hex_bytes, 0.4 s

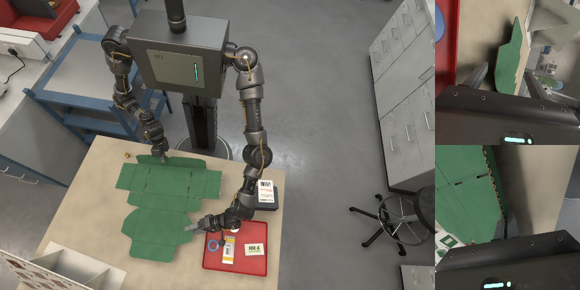R -291 1112 468, 7 92 -39, 17 38 91, 3. L -114 1100 106, -88 44 -19, -46 -88 6, 80. Base. Camera 2036, 0 89 45, 100 0 0

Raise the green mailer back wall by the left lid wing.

800800800800800800FFF8077F79AA80080080045D800800800
